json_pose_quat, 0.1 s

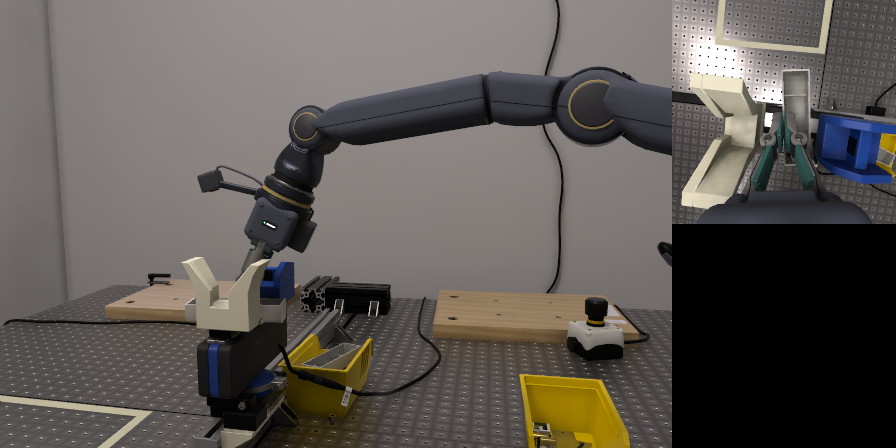R 810 -79 999, 43 7 -90, 16 -99 0, 1. Camera 515 593 1182, 24 -96 -12, -97 -25 -1
{"arm": {"position": [0.810, -0.079, 0.999], "rotation": [0.018, -0.972, -0.078, -0.222], "gripper": 0.001}}

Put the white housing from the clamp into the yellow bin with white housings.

{"arm": {"position": [0.809, -0.079, 1.000], "gripper": 0.000}}
